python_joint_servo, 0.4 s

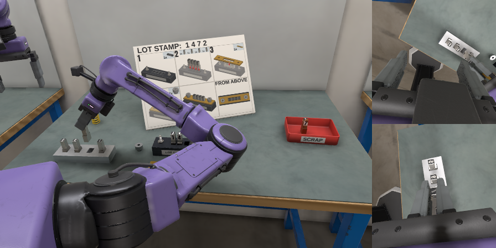R joints 66 58 133 113 -54 -92 -170, 506 -144 125, 24 60 -77, 93 -37 0, 14. L joints 138 -14 33 39 29 -121 73, 557 -6 249, 0 0 -100, 0 -100 0, 94. Torso joints 629. Camera -242 -290 519, 84 -19 -52, -25 -97 -5
right.servo_j([1.155, 1.006, 2.321, 1.969, -0.943, -1.609, -2.959])
right.gripper.move(0.014)
left.servo_j([2.407, -0.244, 0.571, 0.689, 0.508, -2.111, 1.275])
left.gripper.move(0.094)
torso.move(0.629)

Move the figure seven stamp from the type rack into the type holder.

right.servo_j([1.254, 1.092, 2.270, 2.048, -1.011, -1.561, -2.734])
right.gripper.move(0.000)
left.servo_j([2.411, -0.242, 0.571, 0.699, 0.504, -2.101, 1.270])
torso.move(0.630)
